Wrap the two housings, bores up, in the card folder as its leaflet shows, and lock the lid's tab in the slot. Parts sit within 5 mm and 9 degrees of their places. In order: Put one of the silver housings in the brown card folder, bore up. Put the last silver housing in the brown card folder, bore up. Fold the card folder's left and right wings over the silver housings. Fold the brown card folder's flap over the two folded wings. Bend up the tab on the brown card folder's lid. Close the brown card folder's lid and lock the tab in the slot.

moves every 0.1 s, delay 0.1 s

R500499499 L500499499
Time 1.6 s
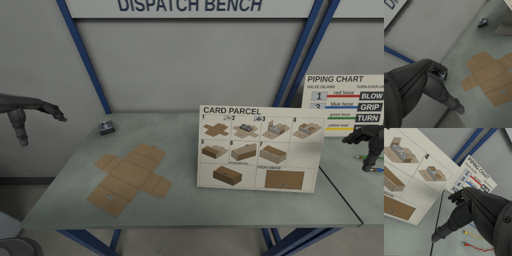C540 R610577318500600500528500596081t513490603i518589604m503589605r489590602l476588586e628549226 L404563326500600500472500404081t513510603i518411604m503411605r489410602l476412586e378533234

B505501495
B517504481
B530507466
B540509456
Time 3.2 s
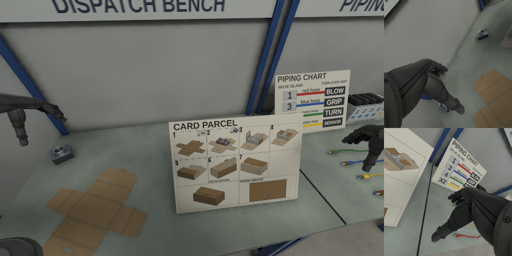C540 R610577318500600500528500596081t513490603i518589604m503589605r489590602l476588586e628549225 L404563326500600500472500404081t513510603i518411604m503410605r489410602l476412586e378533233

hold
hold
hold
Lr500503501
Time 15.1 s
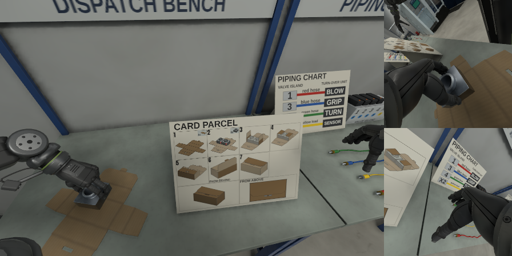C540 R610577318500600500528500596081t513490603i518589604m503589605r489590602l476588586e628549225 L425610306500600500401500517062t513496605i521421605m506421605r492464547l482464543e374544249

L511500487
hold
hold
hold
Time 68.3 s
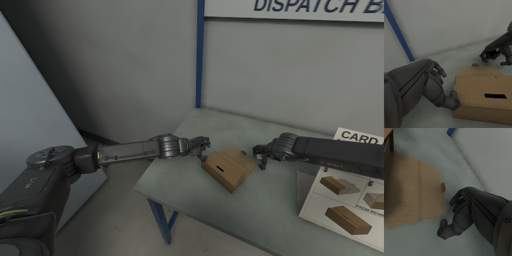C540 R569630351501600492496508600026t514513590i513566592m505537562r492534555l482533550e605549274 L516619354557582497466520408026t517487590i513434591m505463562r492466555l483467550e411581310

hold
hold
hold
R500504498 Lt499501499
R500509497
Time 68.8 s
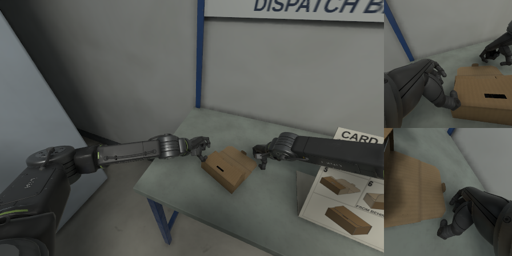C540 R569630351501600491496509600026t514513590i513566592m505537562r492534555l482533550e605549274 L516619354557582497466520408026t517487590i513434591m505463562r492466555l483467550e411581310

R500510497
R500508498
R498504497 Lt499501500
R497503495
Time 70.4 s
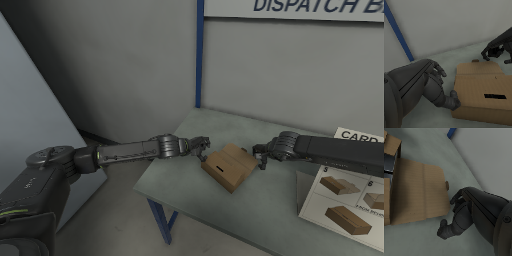C540 R566625348501600492497508600028t514513590i512569593m505537562r492534555l482533550e606547272 L516619354557582497466520408026t517487590i513434591m505463562r492466555l483467550e411581309

R491488492i502491498
R491492492i502491498
Ri502490498
R497498496
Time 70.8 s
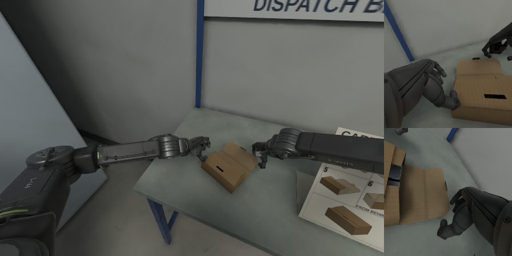C540 R564622346501600492497508600027t514513590i513568592m505537562r492534555l482533550e606544271 L516619354557582497466520408026t517487590i513434591m505463562r492466555l483467550e411581309

R505499504i501496499
R513501511i499503501
R516510514i499505501
R514519513
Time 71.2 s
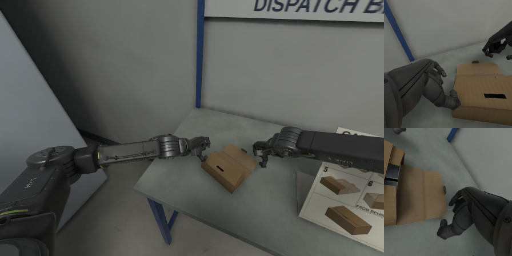C540 R566621347501600491496509600023t514513590i514561590m505537562r492534555l482533550e607544272 L516619354557582497466520408025t517487590i513434591m505463562r492466555l483467550e411582310

R509525508e494514508
R504525503i500501500e494514508
R501521499e496511505
R499514498
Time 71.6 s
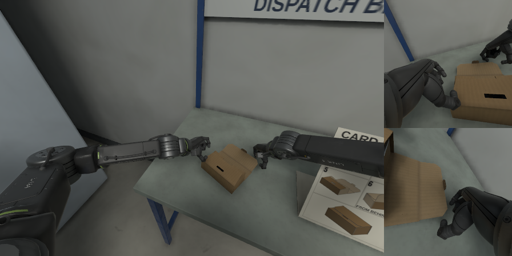C540 R569630351501600491496509600025t514513590i513565591m505537562r492534555l482533550e605548274 L516619354557582497466520408026t517487590i513434591m505463562r492466555l483467550e411582310

R499508498
hold
hold
Lt498501500
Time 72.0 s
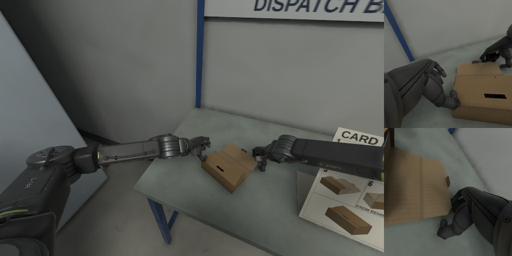C540 R569632350501600491496509600025t514513590i514565591m505537562r492534555l482533550e605550274 L516619354557582497466520408026t517487590i513434591m505463562r492466555l483467550e411582310

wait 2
R497501497
R494502494
R492502492
R492500492
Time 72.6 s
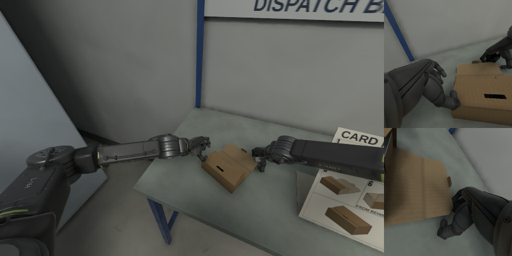C540 R568633350501600492496508600025t514513590i514565591m505537562r492534555l482533550e605550274 L516619354557582497466520408026t517487590i513434591m505463562r492466555l483467550e411581310

R492498492
R491494492i500501501
R492484492500499500500
R492475492
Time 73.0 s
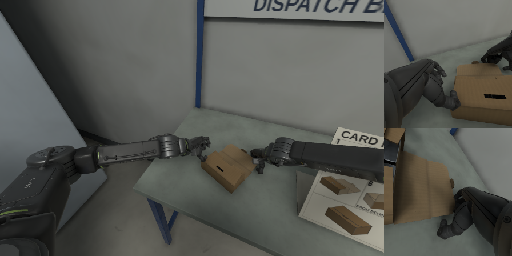C540 R566631347501600492496508600026t514513590i513567592m505537562r492534555l482533550e605550274 L516619354557582497466520408026t517487590i513434591m505463562r492466555l483467550e411581310

R490469490i500498500
R488467489m500499501
R485468487
R483471484i501497499 Lt499501500
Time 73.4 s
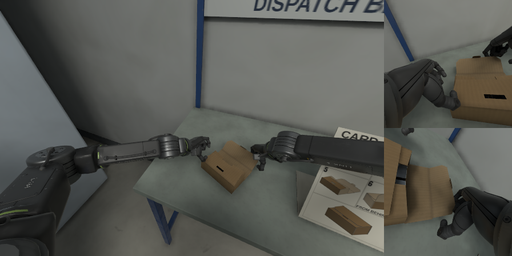C540 R562622344501600492495508600026t514513590i513568592m505536562r492534555l482533550e607545272 L516619354557582497466520408026t517487590i513434591m505463562r492466555l483467550e411581310

R481474482i501496499
R479476480e498482497
R477480478e497486499
R475484476i501496498m500501500e496487500
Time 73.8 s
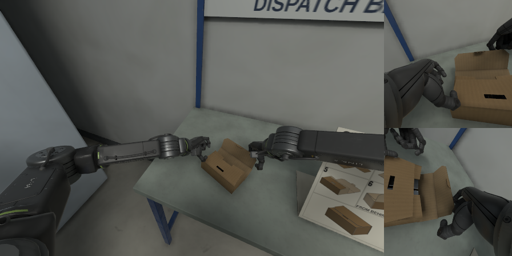C540 R557614340501600492495508600026t514513590i513566592m505536563r492534555l482533550e607539270 L516619354557582497466520408026t517487590i513434591m505463562r492466555l483467550e411582310

R474488475
R474493475
R474498475
R475504475i500499500
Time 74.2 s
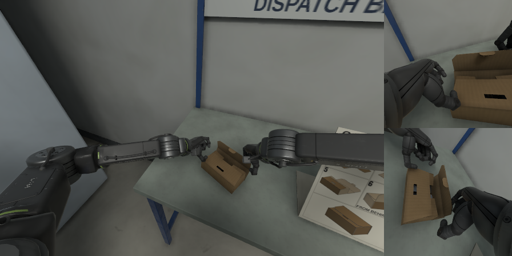C540 R548609331501600492495508600025t514513590i514564590m505537563r492534555l482533550e606535270 L516619354557582497466520408026t517487590i513434591m505463562r492466555l483467550e411582310

R476511476
R478517479i500500501
R484517484i500500501
R489514490
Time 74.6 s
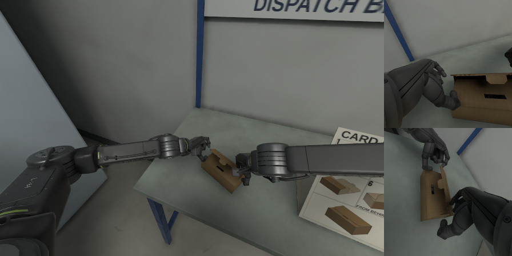C540 R540613324501600492495508600025t514513590i513565591m505537563r492534555l482533550e604537273 L516619354557582497466520408026t517487590i513434591m505463562r492466555l483467550e411582310

R495509494i500500501
hold
hold
R500500499
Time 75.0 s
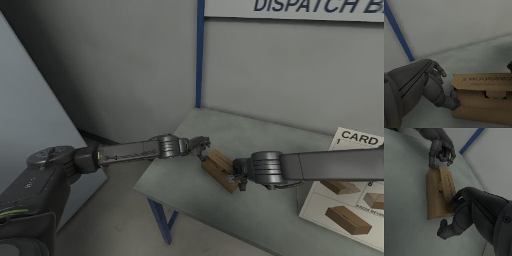C540 R538616322501600492495508600025t514513590i513565592m505537563r492534555l482533550e603539274 L516619354557582497466520408026t517487590i513434591m505463562r492466555l483467550e412582310

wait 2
R501500500
R501501501i500500499
R501503501
R501504500
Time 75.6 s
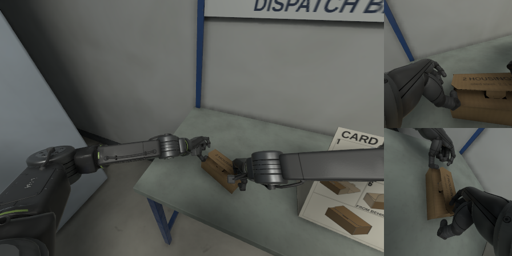C540 R538616322501600492495508600025t514513590i513564591m505537563r492534555l482533550e603539274 L516619354557582497466520408026t517487590i513434591m505463562r492466555l483467550e412582310

R500505498i499502500
R499506498i499502501
R498506497 L498501500
R498505497 L497501501
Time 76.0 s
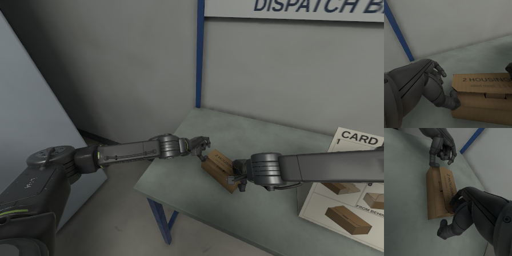C540 R538618322501600492495508600025t514513590i513565590m505537563r492534555l482533550e603540275 L516619354557582497466520408026t517487590i513434591m505463562r492466555l483467550e412582310

R498505497i499502501 L495500502
R498505498 L494500502
R498505498i499501502 L495500501
R499504499
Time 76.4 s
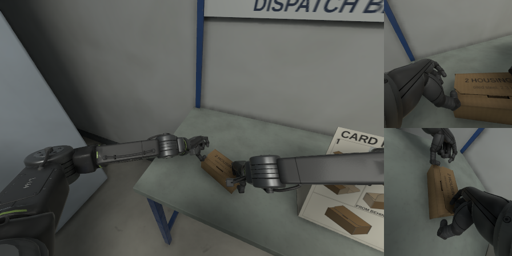C540 R538619322500600492495508600026t514513590i513566590m505537563r492534555l482533550e602541275 L515619355557582497466520408026t517488590i513434591m505463562r492466555l483467550e411581310

L498500500
R499504498 Lt498499500
R499504498i499502503 Lt497499500
hold
hold
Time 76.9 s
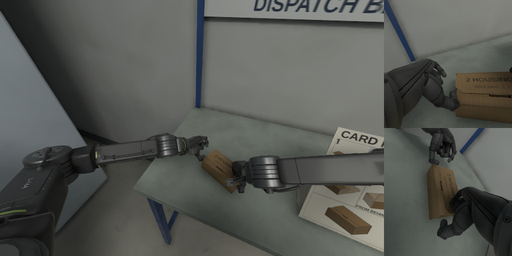C540 R538619322500600493495507600025t514513590i513565590m505537563r492534555l482533550e602542275 L514619355557582497466521408026t515487590i513434591m505463562r492466555l483467550e410581309

hold
R499500498i499502503
R500496498
R501490499i499502503
R502487499
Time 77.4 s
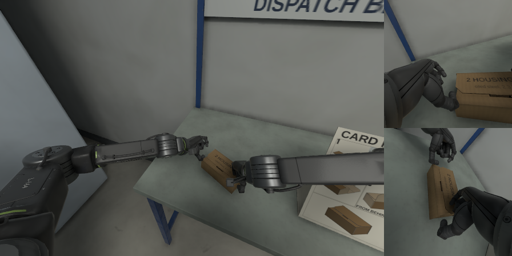C540 R538618322500600492495508600026t514513590i513566593m505537563r492534555l482533550e603541275 L514619355557582497466520408026t514487590i513434591m505463562r492466555l483467550e410581309

R502488499i500499500
Ri501498498
hold
hold
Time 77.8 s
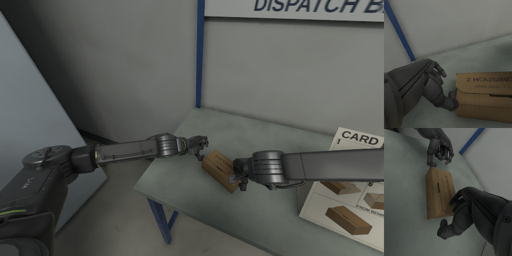C540 R538615322501600492495508600026t514513590i513566592m505537563r492534555l482533550e603539274 L514619355557582497466520408025t513487590i513434591m505463562r492466555l483467550e410581309

hold
Lt499500501
hold
R501500499 Lt500500501
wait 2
R506492492 L498493501
R511484485e511487485 L494486504501501501500t500500499
R517479477 L486480508502503502500
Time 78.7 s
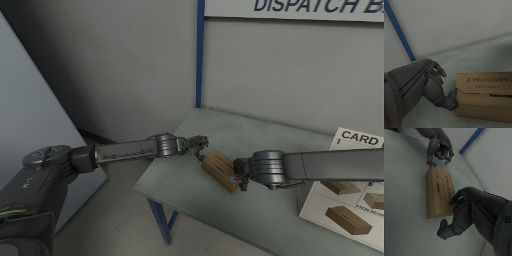C540 R539615321501600492495508600026t514513590i514565592m505537563r492534555l482533550e604539273 L514619355557582497466520408025t513487591i513434591m505463562r492466555l483467550e410580309

R520479473 L479477511502506504500
R522480470 L474477514503508505500
R521482470 L473477515503508505500
R515487478 L480483511502505504500
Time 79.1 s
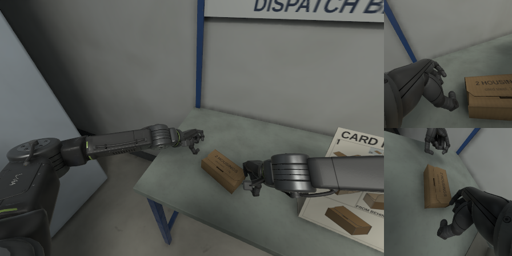C540 R544609314500600492495508600026t514513590i514565592m505537563r492534555l482533550e611534264 L509613358554584496461521410025t513487590i513434591m505463562r492466555l483467550e406573309

hold
R503498495
hold
hold
